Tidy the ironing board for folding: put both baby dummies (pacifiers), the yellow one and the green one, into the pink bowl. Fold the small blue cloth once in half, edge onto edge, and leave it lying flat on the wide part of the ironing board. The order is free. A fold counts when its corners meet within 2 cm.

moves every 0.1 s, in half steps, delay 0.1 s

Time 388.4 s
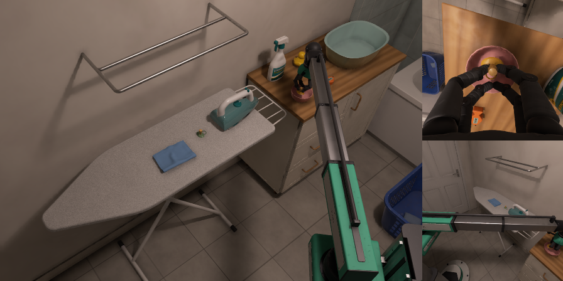C549 R632852646500600500421500561009t518488647i518513647m482507646r482493646e630790621

R500552500e500542500
R500540500e500540500
R500522500e500522500
hold
hold
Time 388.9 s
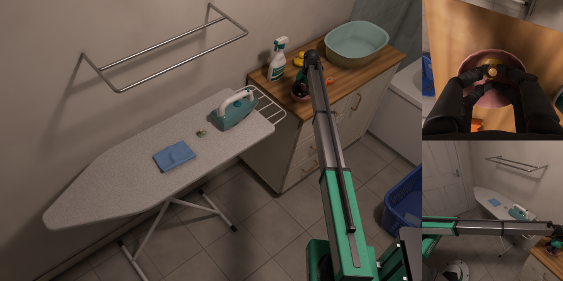C549 R632860646500600500421500561009t518488647i518513647m482507646r482493646e630798621

hold
hold
Rt500502500i500497499
Rt500501500i500499500m500499500r500501500
Rt500499500i500501500m500501500r500499500
Rt500498500i500502500m500502500r500498500
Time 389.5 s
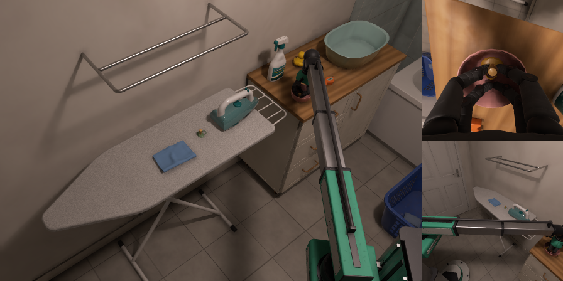C549 R632859646500600500421500561009t518488647i518513647m482507646r482493646e630798621

Rt500496500i500503500m500504500r500496500
Rt500495500i500505500m500505500r500495500
Rt500493499i500508499m500511500r500489500
hold
Ri500502500r500492501
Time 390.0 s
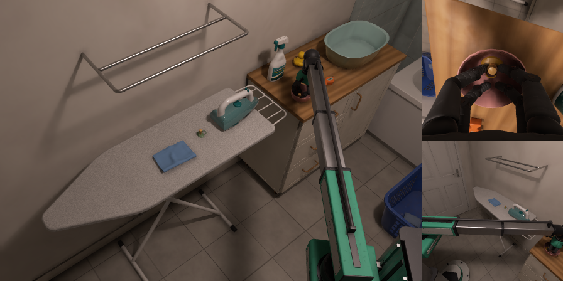C549 R632859646500600500421500561023t518481647i518519646m482515646r482485646e630798621

Rm500504501
hold
Rr500499500
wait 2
R500496500
R500484500e500484500
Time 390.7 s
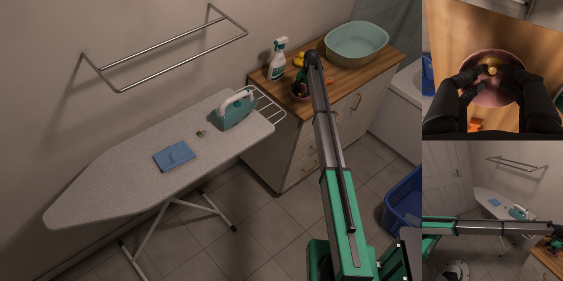C549 R632859646500600500421500561025t518479646i518520647m482521647r482480647e630798621

R500466500e500468500
R500452500e500458500
R500444500e500454500
R500444500e500456500
R500444500e500456500
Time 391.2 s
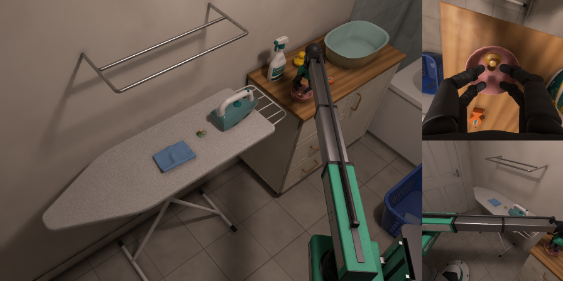C549 R632847646500600500421500561025t518479646i518520647m482521647r482479647e630787621

R500448500e500456500
R500460500e500460500
hold
hold
hold
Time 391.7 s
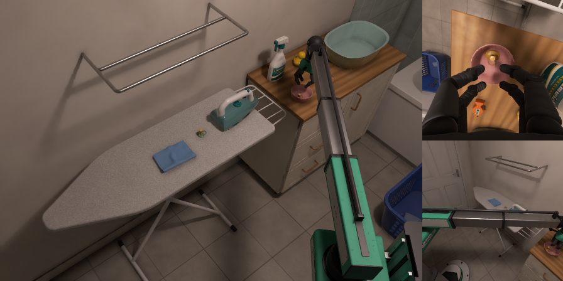C549 R632841646500600500421500561025t518479646i518520647m482521647r482479647e630779621

R485500481
R465500459
R448498437
R438500424
R435500417
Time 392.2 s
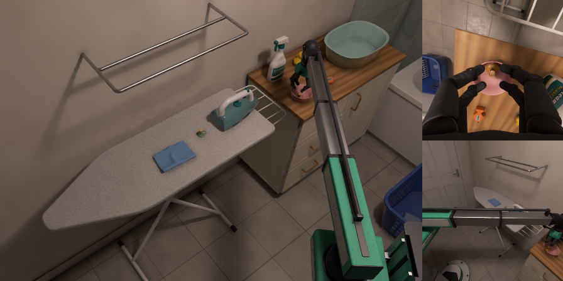C549 R621840634500600500421500561025t518479646i518520647m482521647r482479647e621779609

R434500415
R432500416
R435500417
R435500417
R435500417
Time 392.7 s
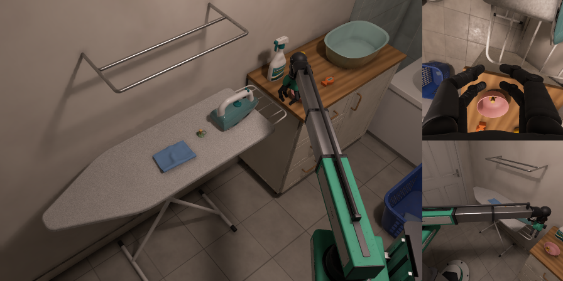C549 R603841610500600500421500561025t518479646i518520647m482521647r482479647e605779585

R432500416
R433500418
R431500418
R429500420
R430500422
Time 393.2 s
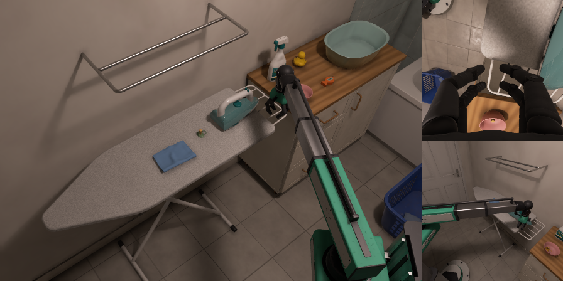C549 R585841588500600500421500561025t518479646i518520647m482521647r482479647e588779563

R428500423
R424500426
R421500429
R418500433
R417500436
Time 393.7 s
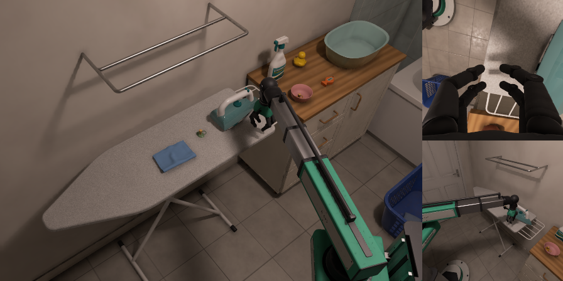C549 R563841567500600500421500561025t518479646i518520647m482521647r482479647e570779543

R412500441
R407500447
R403500456
R401500466
R396500480
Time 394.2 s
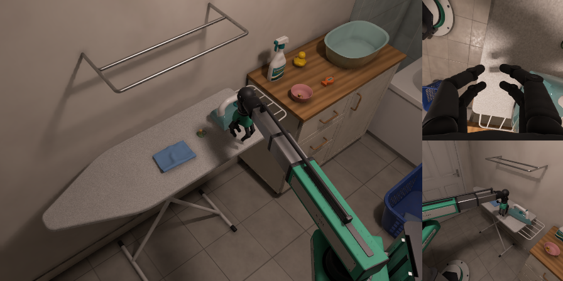C549 R535841553500600500421500561025t518479646i518520647m482521647r482479647e548779531

R395500493
R395500507
R396500519
R399500533
R407500539
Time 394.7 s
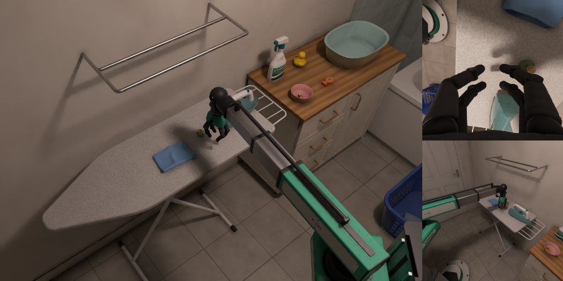C549 R506841558500600500421500561025t518479646i518520647m482521647r482479647e522779535

R421500540
R441500535
R463498525
R479500515
R489500507
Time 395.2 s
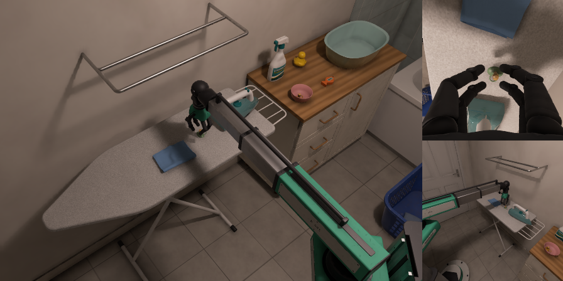C549 R494840564500600500421500561025t518479646i518520647m482521647r482479647e508779544

R495500503
hold
hold
hold
R500510500e500510500
R500526500e500526500
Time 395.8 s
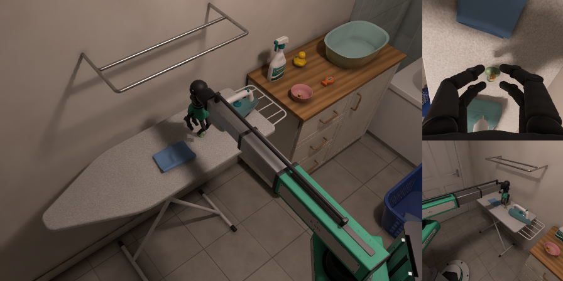C549 R494841565500600500421500561025t518479646i518520647m482521647r482479647e508780544

R500540500e500538500
R500544500e500544500
R500538500e500538500
R500524500e500524500
hold
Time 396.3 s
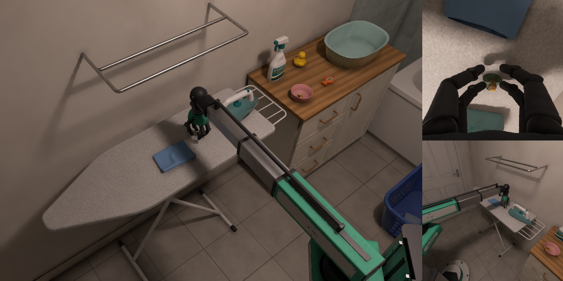C549 R494851565500600500421500561025t518479646i518520647m482521647r482479647e508789544

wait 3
Ri500501500m500499500r500501500
hold
hold
Rm500499500r500501500
hold
hold
Rm500499500r500501500
hold
hold
Rm500499500r500501500
hold
hold
Rm500499500r500501500
hold
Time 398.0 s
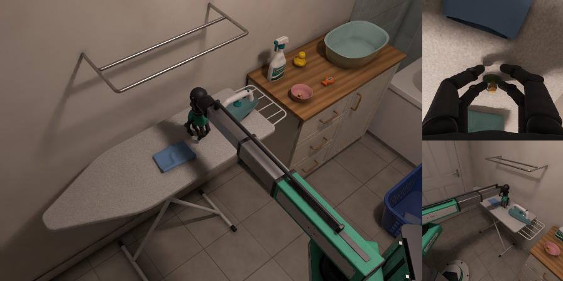C549 R494851565500600500421500561026t518479646i518521647m482517647r482483647e508789544

Rt500505500i500495500m500495500r500505500
Rm500495500
Ri500495500m500495500r500505500
Rt500505500i500494500m500494500r500505500
Ri500495500m500499500r500500499
Rt500504500i500494499m500500499r500500499
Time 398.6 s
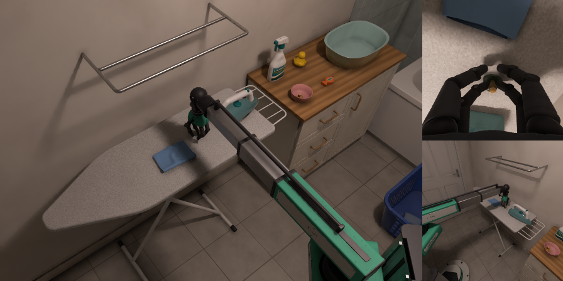C549 R494851565500600500421500561010t518487646i518513647m482513647r482487647e508789544

Rt500505500i500494500
Ri500495500
Rt500505500i500495500
Rt500505500i500495500
Rt500501500i500499500m500499500
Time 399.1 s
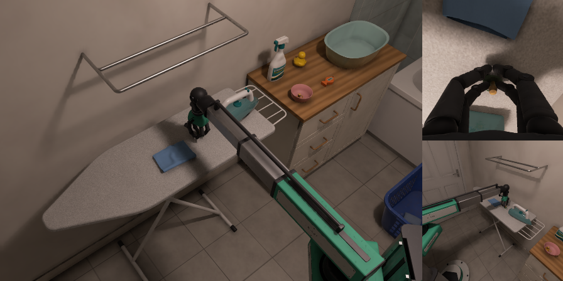C549 R494851565500600500421500561000t518493647i518507647m482514647r482486646e508789544

Rt500502499i500496498m500495499r500504499
Ri500495498
Rr500504499
hold
hold
R500496500
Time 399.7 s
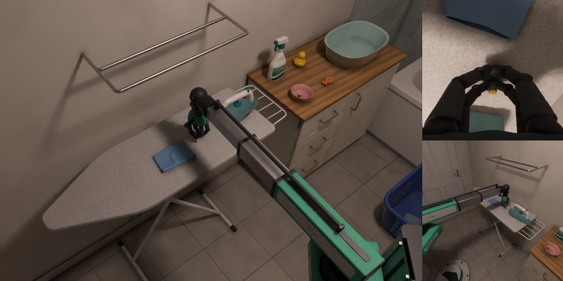C549 R494851565500600500421500561000t518493647i518506647m482512646r482487646e508789544

R500482500e500482500
R500466500e500466500
R500456500e500458500
R500458500e500458500
R500468500e500466500
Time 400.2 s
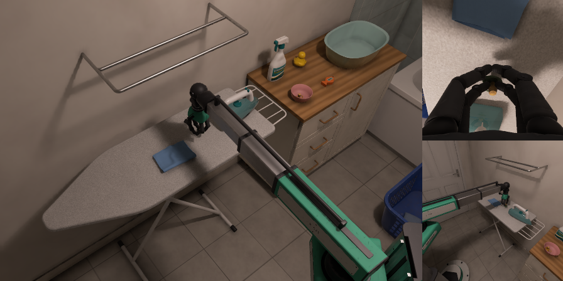C549 R494842565500600500421500561000t518493647i518506647m482511646r482488646e508781544

R500484500e500484500
hold
Rr500501500
hold
hold
R506500501t500501499i500498499r500499500
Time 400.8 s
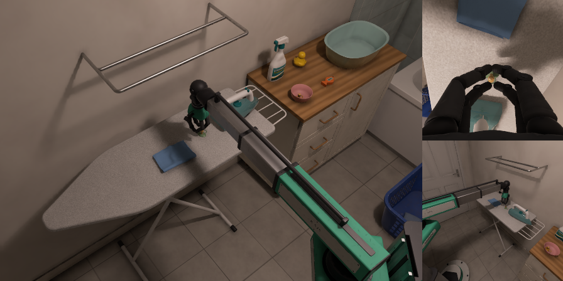C549 R494840565500600500421500561000t518493647i518506647m482509646r482491645e508779544

R511500502t500496500i500504500m500505501r500495501
Rt500489500i500512500m500510501r500490501
R502500501t500487500i500515500m500512501r500489501
hold
hold
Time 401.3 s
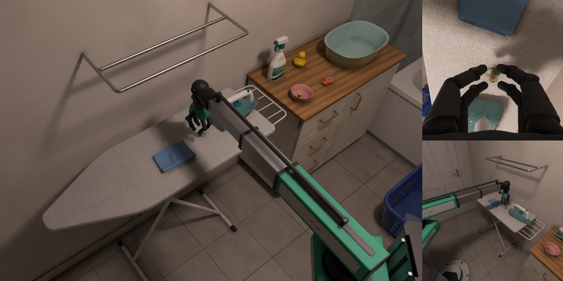C549 R495840565500600500421500561023t518480646i518519647m482520647r482480646e509779544

hold
hold
hold
R500510500e498510499
R500526500e498526499
R498542500e498538499
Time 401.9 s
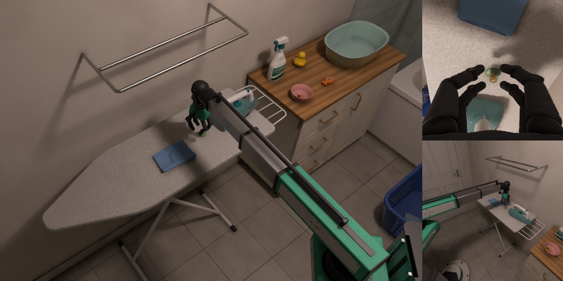C549 R495843565500600500421500561027t518479646i518521647m482521647r482479647e509781544

R500546500e498544500
R500540500e500540500
R500524500e500524500
hold
hold
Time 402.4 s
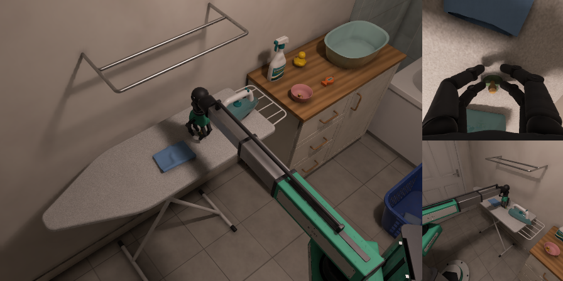C549 R495851565500600500421500561027t518479646i518521647m482521647r482479647e509790544

hold
hold
R502500501
R503500503
hold
hold
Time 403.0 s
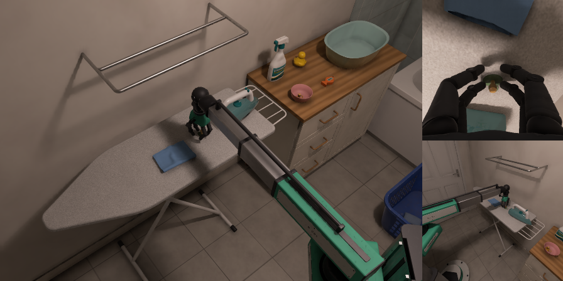C549 R495851566500600500421500561027t518479646i518521647m482521647r482479647e510789545

hold
Rt500498500i500502500m500496500r500503500
hold
Rr500503500
Rm500496500r500504500
Rr500504500
Rm500497500
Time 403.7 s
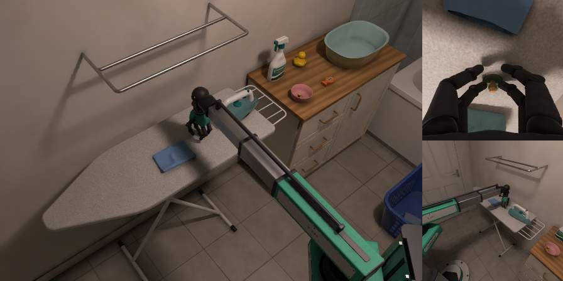C549 R495851566500600500421500561030t518477646i518523647m482516647r482483647e509789545

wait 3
Rm500498500r500502500
hold
Rr500502500
Rm500498499r500503500
Rm500496499r500505499
Rm500495498
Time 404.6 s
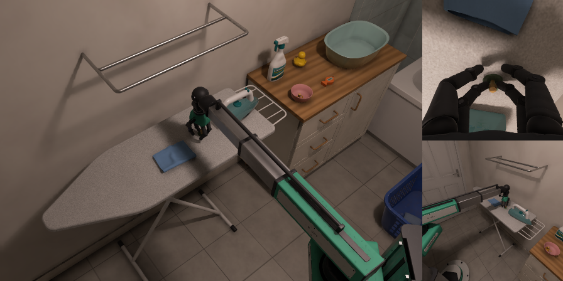C549 R495851566500600500421500561030t518477646i518523647m482514647r482486647e509789545

Rm500495498r500505498
Rm500495498r500505498
Rm500495498
Rr500505498
hold
hold
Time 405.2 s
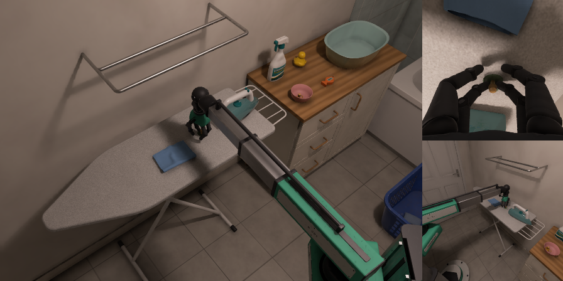C549 R495851566500600500421500561030t518477646i518523647m482513646r482487647e510789545

R502494500
R502482500e500482500
R500466500e500468500
R500456500e498458500
R500456500e498456500
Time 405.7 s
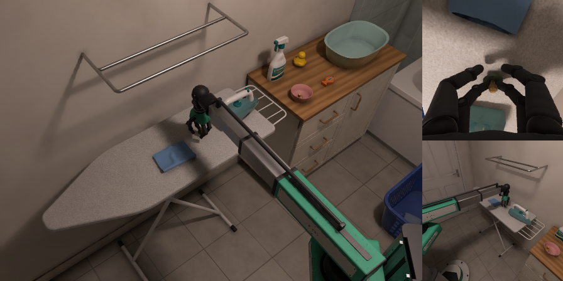C549 R496845566500600500421500561030t518477646i518523647m482513646r482487647e510783545

R500468500e498468500
R500486500e498486500
hold
hold
R517500484
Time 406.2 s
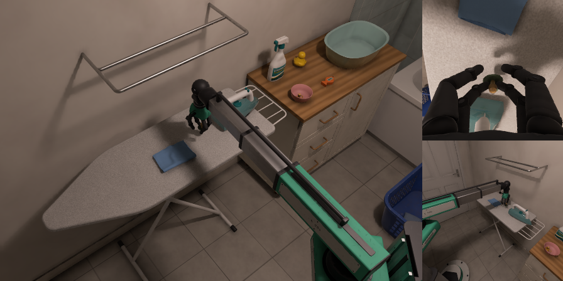C549 R496840566500600500421500561030t518477646i518523647m482513646r482487647e510779545

R539500464
R564498451
R582500447
R594500455
R601500467
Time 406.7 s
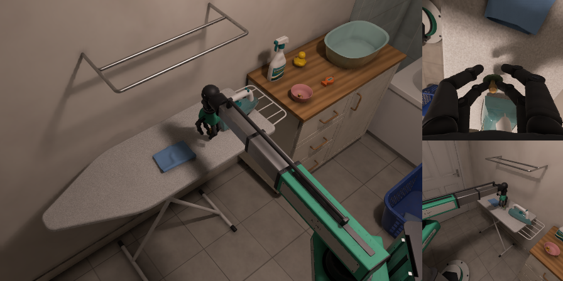C549 R511840555499600500421499561030t518477646i518523647m482513646r482487647e527779532

R604500487
R603500502
R603500518
R600500529
R596500540
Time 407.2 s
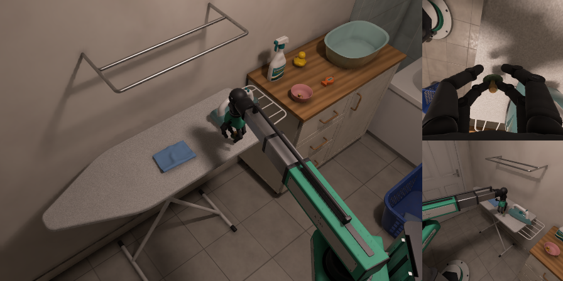C549 R540840555499600500421499561030t518477646i518523647m482513646r482487647e553779533

R594500547
R591500554
R587500561
R583500564
R580500567
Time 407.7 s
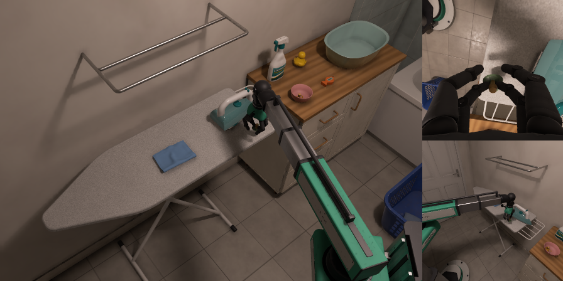C549 R564840569499600500420499561030t518477646i518523647m482513646r482487647e574779547

R579500569
R575500572
R574500575
R574500577
R572500577
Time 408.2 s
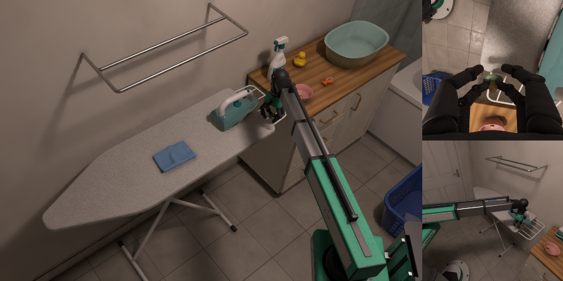C549 R586840589499600500420500561030t518477646i518523647m482513646r482487647e592779567

R571500580
R569500580
R567500580
R565500581
R567500582
